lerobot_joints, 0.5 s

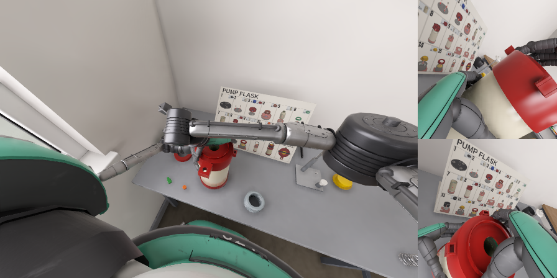R joints 80 -3 -93 101 46 -115 128, 366 110 948, 3 1 -100, 86 -51 2, 96, tips 14 -24 117, 22 116 118, 4 116 120, -13 113 119, -28 108 100. L joints 16 39 -36 72 142 -74 -26, 369 117 857, -56 -83 1, -83 56 -2, 96, tips 15 17 120, 21 -113 120, 4 -112 123, -13 -111 119, -28 -107 100. Torso joints 296. Base. Head 19 48. Camera 105 26 1344, 58 22 -79, 32 -95 -2
{"right_j1.pos": 80.4, "right_j2.pos": -2.9, "right_j3.pos": -93.1, "right_j4.pos": 100.6, "right_j5.pos": 45.8, "right_j6.pos": -115.2, "right_j7.pos": 127.9, "right_grip.pos": 100, "right_thumb_x.pos": 13.6, "right_thumb_y.pos": -23.6, "right_thumb_z.pos": 117.0, "right_index_x.pos": 21.7, "right_index_y.pos": 115.8, "right_index_z.pos": 117.9, "right_middle_x.pos": 4.1, "right_middle_y.pos": 115.8, "right_middle_z.pos": 120.1, "right_ring_x.pos": -12.6, "right_ring_y.pos": 113.3, "right_ring_z.pos": 118.5, "right_little_x.pos": -28.2, "right_little_y.pos": 108.0, "right_little_z.pos": 99.6, "left_j1.pos": 16.5, "left_j2.pos": 39.2, "left_j3.pos": -35.5, "left_j4.pos": 72.4, "left_j5.pos": 142.0, "left_j6.pos": -73.9, "left_j7.pos": -25.6, "left_grip.pos": 100, "left_thumb_x.pos": 14.6, "left_thumb_y.pos": 16.8, "left_thumb_z.pos": 120.2, "left_index_x.pos": 20.6, "left_index_y.pos": -112.6, "left_index_z.pos": 120.1, "left_middle_x.pos": 4.2, "left_middle_y.pos": -112.2, "left_middle_z.pos": 122.9, "left_ring_x.pos": -12.6, "left_ring_y.pos": -111.2, "left_ring_z.pos": 119.2, "left_little_x.pos": -28.1, "left_little_y.pos": -107.0, "left_little_z.pos": 100.4, "t1.pos": 296.2, "forward.pos": 0.0, "left.pos": 0.0, "turn_left.pos": 0.0, "pan.pos": 18.9, "tilt.pos": 48.1}

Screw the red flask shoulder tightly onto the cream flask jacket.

{"right_j1.pos": 84.7, "right_j2.pos": -5.7, "right_j3.pos": -95.5, "right_j4.pos": 96.1, "right_j5.pos": 54.7, "right_j6.pos": -115.2, "right_j7.pos": 136.3, "right_grip.pos": 100, "right_thumb_x.pos": 13.6, "right_thumb_y.pos": -24.0, "right_thumb_z.pos": 115.9, "right_index_x.pos": 21.7, "right_index_y.pos": 116.8, "right_index_z.pos": 117.9, "right_middle_x.pos": 4.1, "right_middle_y.pos": 116.8, "right_middle_z.pos": 120.1, "right_ring_x.pos": -12.5, "right_ring_y.pos": 114.4, "right_ring_z.pos": 118.6, "right_little_x.pos": -28.2, "right_little_y.pos": 108.1, "right_little_z.pos": 99.6, "left_j1.pos": 16.3, "left_j2.pos": 39.3, "left_j3.pos": -35.5, "left_j4.pos": 72.7, "left_j5.pos": 142.0, "left_j6.pos": -73.7, "left_j7.pos": -25.6, "left_grip.pos": 100, "left_thumb_x.pos": 14.7, "left_thumb_y.pos": 11.8, "left_thumb_z.pos": 121.3, "left_index_x.pos": 20.8, "left_index_y.pos": -108.8, "left_index_z.pos": 121.8, "left_middle_x.pos": 4.4, "left_middle_y.pos": -105.6, "left_middle_z.pos": 124.4, "left_ring_x.pos": -12.6, "left_ring_y.pos": -108.1, "left_ring_z.pos": 120.9, "left_little_x.pos": -28.1, "left_little_y.pos": -107.0, "left_little_z.pos": 100.4, "t1.pos": 295.8, "forward.pos": -0.1, "left.pos": 0.1, "turn_left.pos": 0.0, "pan.pos": 18.9, "tilt.pos": 48.1}
